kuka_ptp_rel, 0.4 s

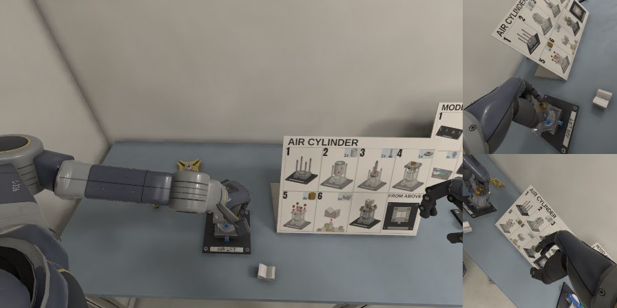R joints 80 69 -56 116 85 -92 -2, 402 -292 290, 0 0 -100, 87 50 0, 34, tips 15 22 125, 23 71 125, 6 71 125, -10 41 66, -21 39 60. L joints 49 80 -107 121 41 -58 59, 412 87 129, -1 0 -100, -89 46 0, 9, tips 16 -29 124, 15 -65 125, 6 -42 72, -10 -41 63, -21 -40 57. Torso joints 654. Base. Head 15 45. Camera 111 21 668, 68 18 -71, 26 -97 0

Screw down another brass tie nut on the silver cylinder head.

R: PTP_REL {A1 -0.05, A2 0.14, A3 0.13, A4 0.07, A5 0.11, A6 -0.07, A7 0.17}
R: GRIP(34.1)
L: PTP_REL {A1 -16.53, A2 -9.83, A3 6.77, A4 -2.93, A5 -8.24, A6 -38.14, A7 37.44}
L: GRIP(9.9)
L: SET_middle({middle_x 0.2, middle_y -0.3, middle_z 0.9})
L: SET_ring({ring_x 0.0, ring_y 0.1, ring_z 2.3})
L: SET_little({little_x -0.7, little_y -0.2, little_z 1.1})
